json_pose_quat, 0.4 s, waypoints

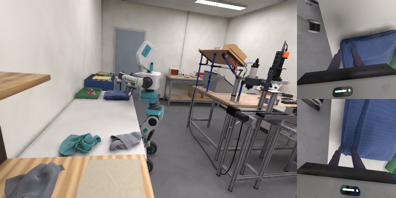R 425 -339 887, 24 5 -97, 89 38 24, 39. L 346 -148 889, 29 -4 -96, 88 40 25, 40. Base. Camera -231 1749 1455, 15 -95 -29, -98 -18 9
{"right": {"position": [0.425, -0.339, 0.887], "rotation": [0.086, 0.549, 0.827, 0.087], "gripper": 0.039}, "left": {"position": [0.346, -0.148, 0.889], "rotation": [0.133, 0.545, 0.825, 0.065], "gripper": 0.040}, "base": [0.000, 0.000, 0.000]}

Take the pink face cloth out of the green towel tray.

{"right": {"position": [0.420, -0.342, 0.962], "rotation": [0.066, 0.551, 0.828, 0.074]}, "left": {"position": [0.340, -0.145, 0.956], "rotation": [0.102, 0.550, 0.828, 0.042]}, "base": [0.000, 0.000, 0.001]}
